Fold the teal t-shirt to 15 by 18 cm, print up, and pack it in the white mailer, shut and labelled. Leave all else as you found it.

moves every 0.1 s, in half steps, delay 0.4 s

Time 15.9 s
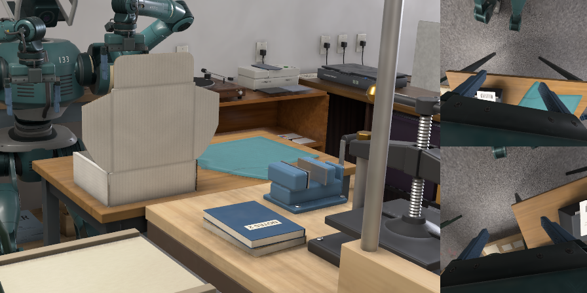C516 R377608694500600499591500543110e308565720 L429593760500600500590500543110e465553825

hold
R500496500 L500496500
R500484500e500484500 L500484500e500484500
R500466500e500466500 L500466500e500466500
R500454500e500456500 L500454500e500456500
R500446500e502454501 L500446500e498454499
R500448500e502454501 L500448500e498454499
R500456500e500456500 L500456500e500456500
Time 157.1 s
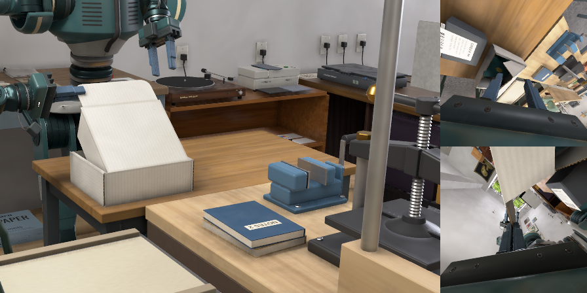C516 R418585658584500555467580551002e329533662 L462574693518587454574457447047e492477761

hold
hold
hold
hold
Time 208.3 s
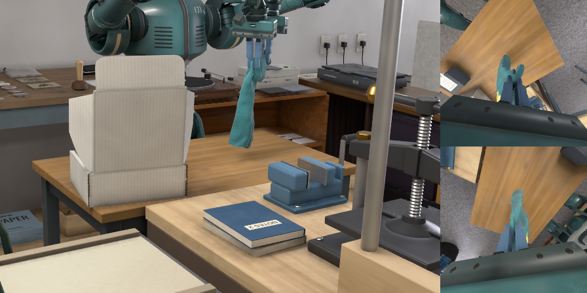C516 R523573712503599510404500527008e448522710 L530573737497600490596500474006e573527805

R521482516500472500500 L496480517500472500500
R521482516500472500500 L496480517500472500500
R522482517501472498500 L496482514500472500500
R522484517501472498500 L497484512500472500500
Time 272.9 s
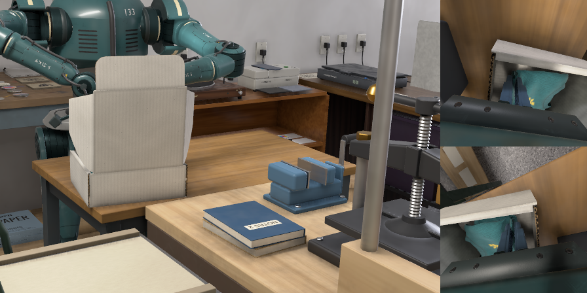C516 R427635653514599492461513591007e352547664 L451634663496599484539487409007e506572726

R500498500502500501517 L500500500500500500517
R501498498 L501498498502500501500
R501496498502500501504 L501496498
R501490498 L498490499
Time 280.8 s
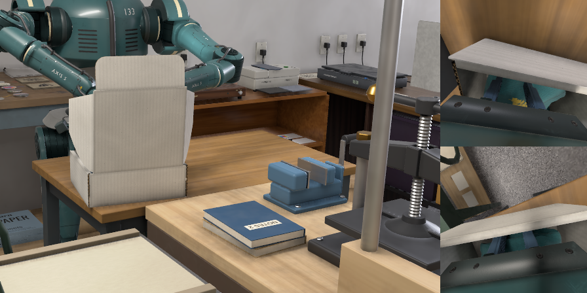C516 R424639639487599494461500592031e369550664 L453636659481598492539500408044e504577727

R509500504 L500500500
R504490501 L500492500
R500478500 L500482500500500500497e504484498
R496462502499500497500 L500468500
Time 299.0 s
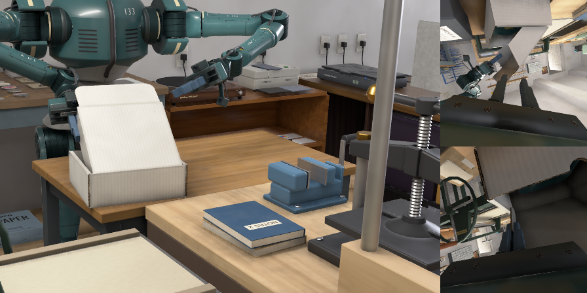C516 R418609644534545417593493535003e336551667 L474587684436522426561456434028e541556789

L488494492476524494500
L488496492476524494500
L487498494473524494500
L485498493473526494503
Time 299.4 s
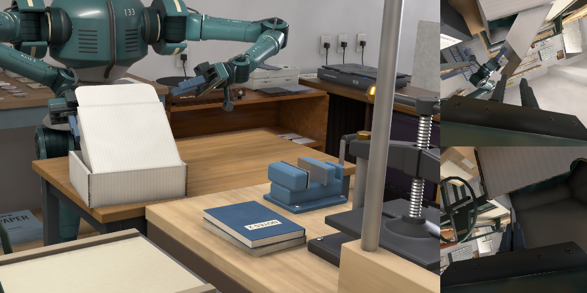C516 R418609644534545417593493535003e336552667 L472585683424512436547442434028e541562785

L484498492474526495500
L481498492473522497500
L478500493482514498500
L476498489
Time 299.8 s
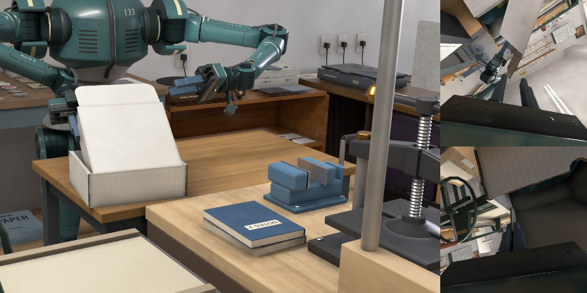C516 R418609644534545417593493535003e336552667 L469584681414505449532427439029e540566778

L474500488
L474500488
L484500492
hold
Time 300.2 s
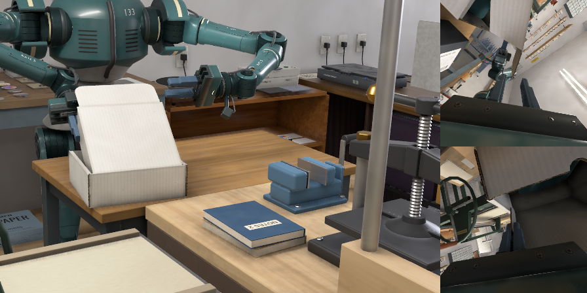C516 R418609644534545417593493535003e336552667 L465583680408500461523418448031e538569771

hold
hold
hold
L496502495498500499500
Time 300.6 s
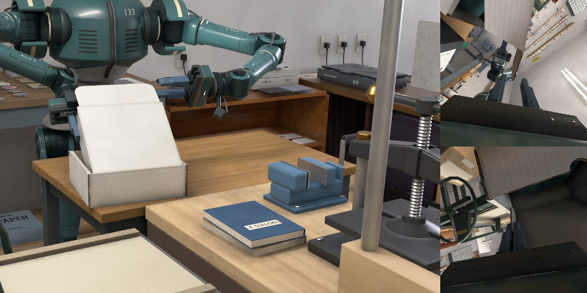C516 R418609644534545417593493535003e336552667 L461583678408500461523418447031e537570769

L489504491496502499500
L483504486496502499500
L478504486495502497497
L478504486493502496500
L481504485494502498500
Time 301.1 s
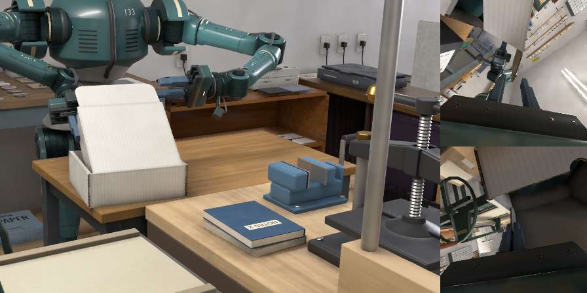C516 R418609644534545417593493535003e336552667 L460584677408500461522417449031e537570768

L484504487494502498500
L485504490
L492502495498500499500
L498502496
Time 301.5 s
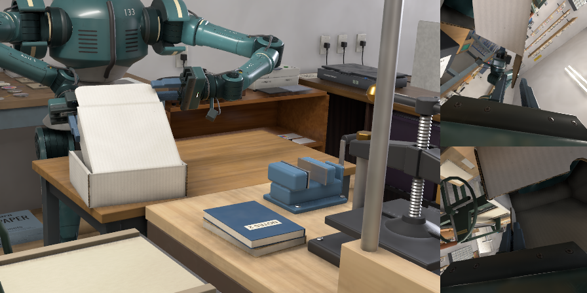C516 R418609644534545417593493535003e336552667 L455584674407500462520415452028e535572763

hold
L500500500500500500492
L500500500
hold
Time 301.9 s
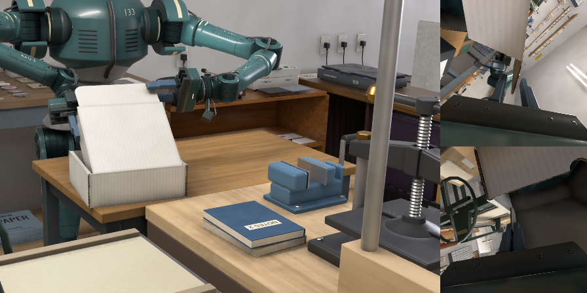C516 R418609644534545417593493535003e336552667 L453585673407500463519413454028e534572761

L500500500500500500495
hold
hold
L501500498500500500494
hold
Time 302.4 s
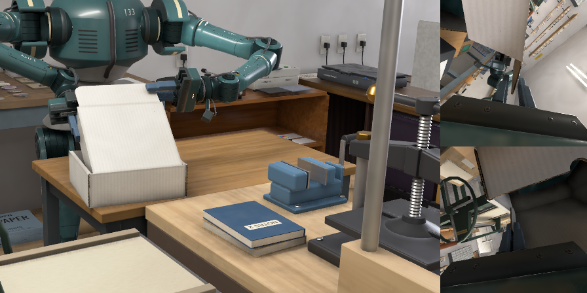C516 R418609644534545417593493535003e336552667 L453585673407500463519413454016e534573761

L498500499500500500497
hold
L498502499500500500497
R500502500 L500502500
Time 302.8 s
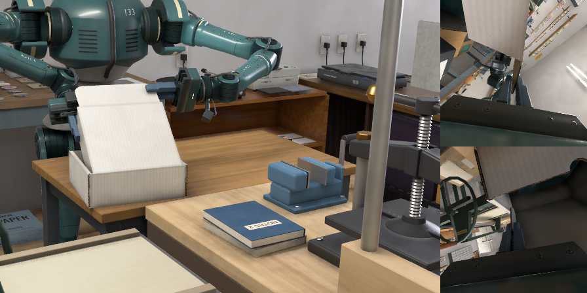C516 R418609644534545417593493535003e336552667 L453585673407500463519413454008e534573761

hold
hold
hold
hold
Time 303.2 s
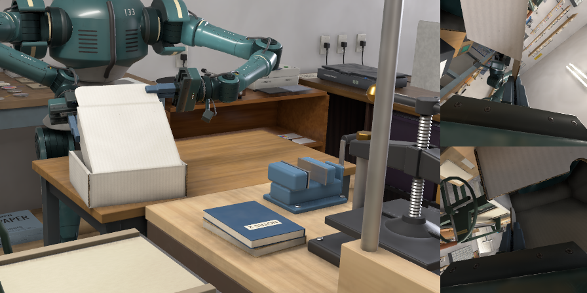C516 R418609644534545417594493535003e336552667 L453585673407499463519413454002e534573761

R499500502502500501524
R498500503
R498498503
R499498504501498498516
R497494508501488498500e469504511
R493492515500476500505e443508522
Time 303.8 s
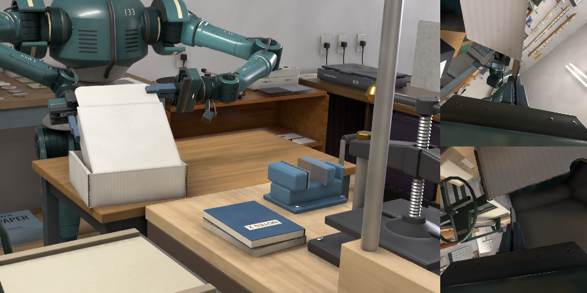C516 R418610644534545417594494535011e336552667 L453585673407499463520413454002e534573762

R491490518500470500500e427510531
R492492516500470500500e429512535
R494492513500472500500e436514537
R494494513500476500500e443504532
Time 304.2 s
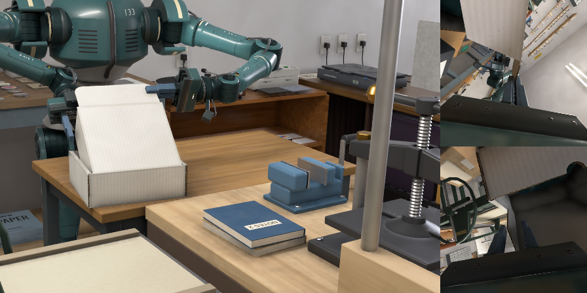C516 R418609645539545420591493540035e330552669 L454585673407499463520413454002e534573761

R493492510501476498500e454502534
R493494507501476498500e455504535
R491496506500476500500e454510537
R488494507500478500500
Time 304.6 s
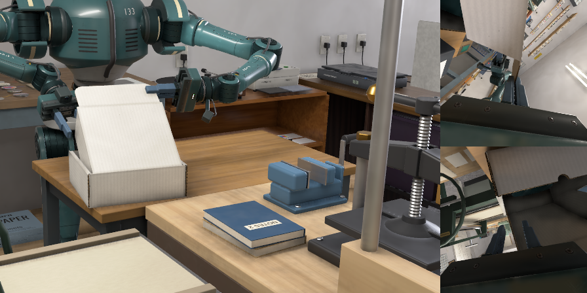C516 R416607649555546430581493559036e316554677 L453585673407499463520413454002e534573762

R483494504502486501500
R477496502504492505500
R471496498506494506500
R468498491506496506500
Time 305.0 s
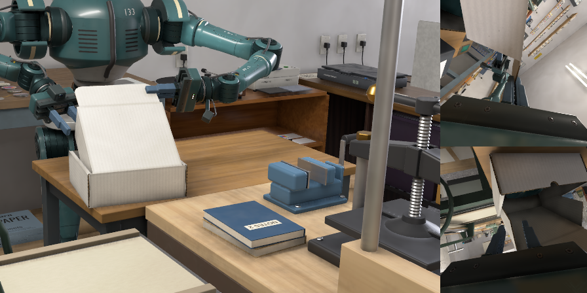C516 R414606651566546440569493572036e306555685 L453585673407499463520413454002e534573761

R463502480507504507500
R460508469510510511500
R456512457510514514500
R458512451508512513503
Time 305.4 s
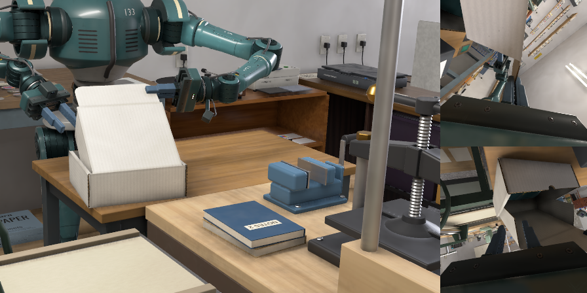C516 R409605651568549446565493576036e300555692 L453585673407499463520413454002e534573761

R474506459498502518500
R491500473488490523500e509498487
R500494481484484525500
R500494481484484525503
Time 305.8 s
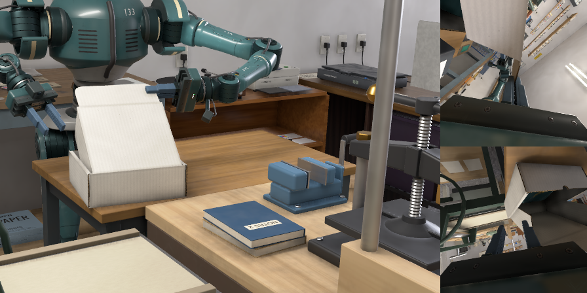C516 R400606644560558445570494571036e298554695 L453585673407499463520413454002e534573761

R501492479482484524500
R500496478483484527500
R500496478483482527500
R501494477485482526504
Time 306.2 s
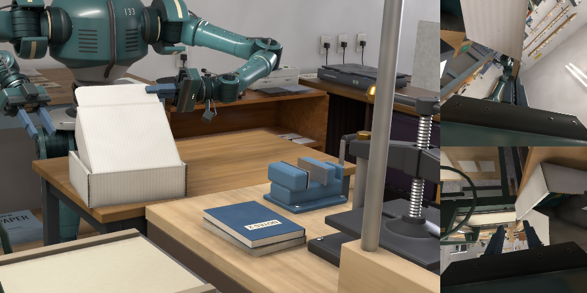C516 R398606638554563444565511575042e300553692 L453585673407499463520413454002e534573761

R501494477485484526500
R501494477485484526500
R501494477486482525500
R504494476488482526504
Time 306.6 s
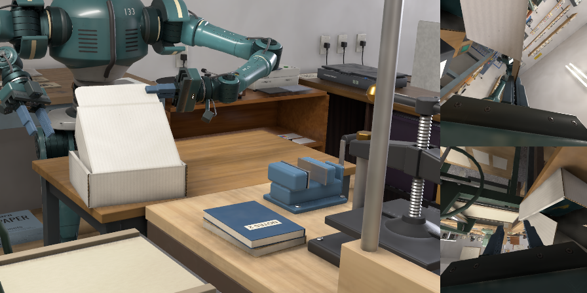C516 R398605633549566443551532580046e303551689 L453585673407499463520413454002e534573761

R504492476488484526500
R504494476488482526500
R504494476488482526500
R505492474490482527505
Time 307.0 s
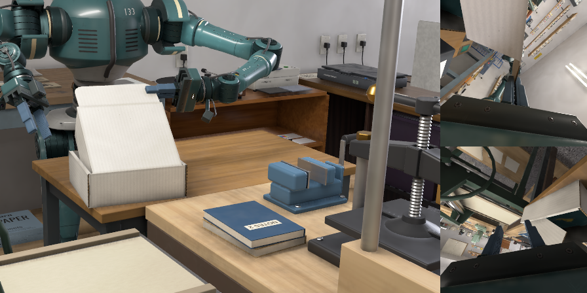C516 R398604628543569442532548581050e307548685 L453585673407499463520413454002e534573761

R506492476490482527500
R507492478490482527500
R509492479491482525500
R510490478491482525504e524494485
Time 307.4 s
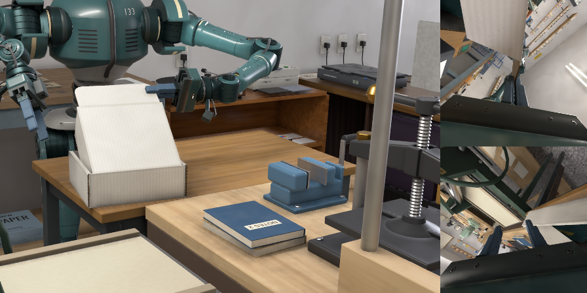C516 R399602623537572441511559580054e312544681 L453585673407499463520413454002e534573761

R511490479494480524500
R513492480494480524500
R515490481494480524500
R516490482494480524504
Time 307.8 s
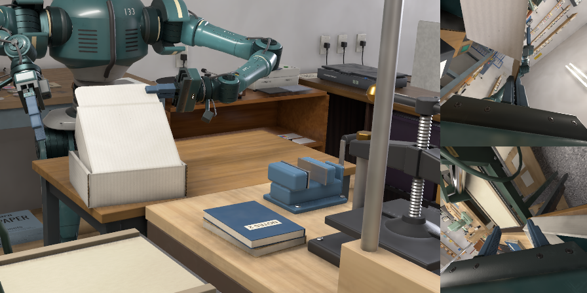C516 R401600618530575441488565575059e317541678 L453585673407499463520413454002e534573761

R516490482494480524500
R518490483495478523500
R521490485496478524500
R520492487496480524504
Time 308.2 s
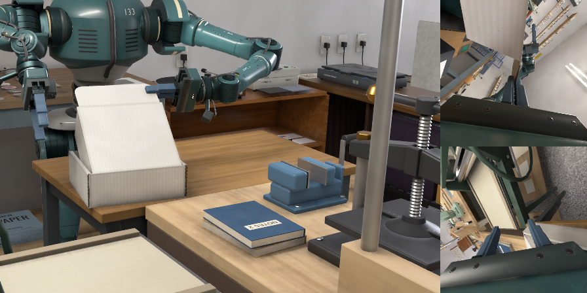C516 R403598614525577442465563569063e324537675 L453585673407499463520413454002e534573761

R523494486497480522500
R523494486499478521500
R525496488500478522500e542484491
R526498489500478522504
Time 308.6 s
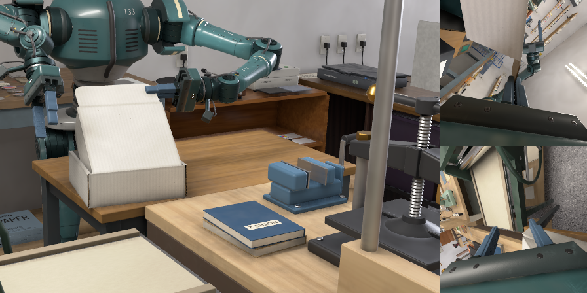C516 R407596610520579443444557560067e332534672 L453585673407499463520413454002e534573761

R528498490499478521500
R525500490500480519500
R516500494501488513500
hold
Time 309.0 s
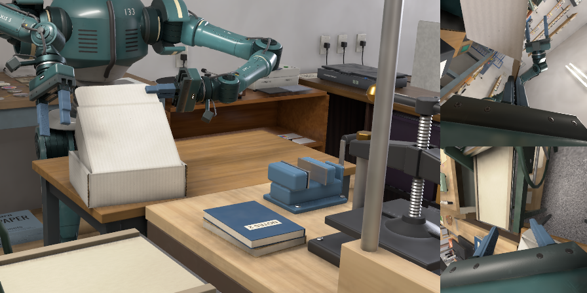C516 R413595607516582445426547549071e340531670 L453585673407499463519413454002e534573761

hold
R500500500
R503500499500498500503
R514502497500490507500
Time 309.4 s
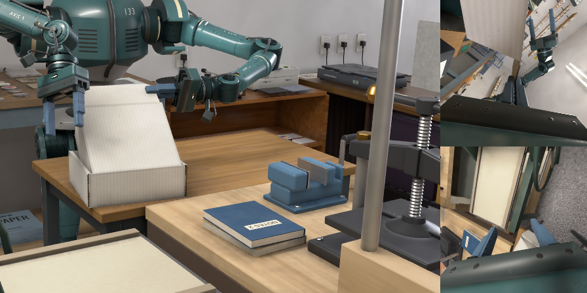C516 R417595606512584447416537540071e346531669 L453585673407499463520413454002e534573761

R525504495503482514503
R533506493504478517500 L500502500
R537506495504478519500
R535508497505478518500
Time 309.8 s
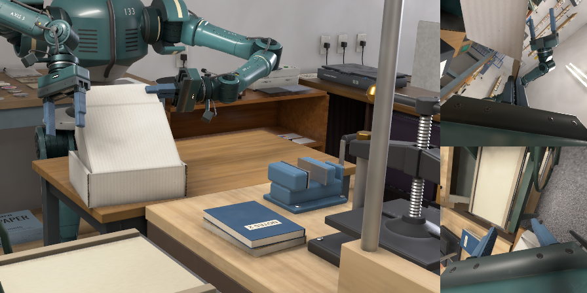C516 R418595605512584448414535537074e347531668 L453585673407499463519413454002e534573761

R538510501506476516504
R538512501505476515500
R541514503505476515500e550510499
R542516506507476514500e551512502
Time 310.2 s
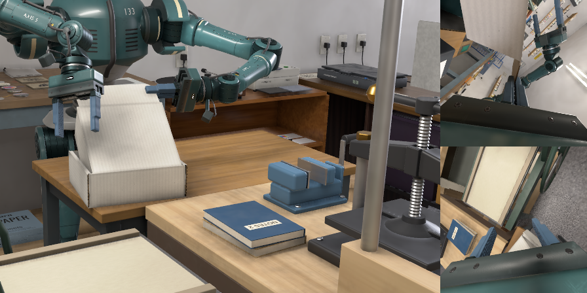C516 R425597604509588452405522524076e357533667 L453585673407499463520413454002e534573761

R542518508508476513504e548516503
R543518511510474511500
R545518512510474511500
R545520515509474508500
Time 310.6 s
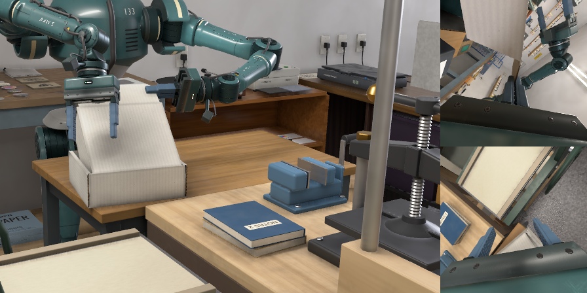C516 R434600605506591458401510507080e368535666 L453585673407499463520413454002e534573761

R547524519510474507504
R545524522510474507500
R546524525510474507500
R547526526511474505500
